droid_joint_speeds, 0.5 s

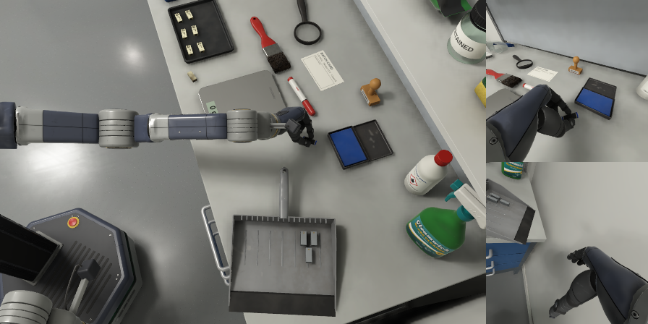R joints -13 68 -22 75 4 -107 30, 592 5 173, 0 0 -100, 100 0 0, 96, tips 15 -12 123, 21 106 124, 4 106 125, -13 107 122, -28 104 102. L joints 37 68 -26 34 -5 -59 89, 694 606 56, 57 3 -82, 5 -100 0, 1, tips 15 -35 124, 16 -59 126, 6 -45 64, -10 -42 57, -22 -41 52. Torso joints 521. Camera 781 114 979, -21 35 -91, 89 45 -2

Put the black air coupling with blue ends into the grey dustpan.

[0.00, 0.00, 0.00, 0.00, 0.00, 0.00, 0.00, 0.00, 0.000, 0.000, 0.000, 0.000, 0.000, 0.000, 0.000, 0.000, 0.000, 0.000, 0.000, 0.000, 0.000, 0.000, 0.000, 0.00, -0.01, 0.00, 0.10, 0.00, -0.08, -0.01, 1.00, 0.000, 0.000, 0.000, 0.000, 0.000, 0.000, 0.000, 0.000, 0.000, 0.000, 0.000, 0.000, 0.000, 0.000, 0.000, 0.000]
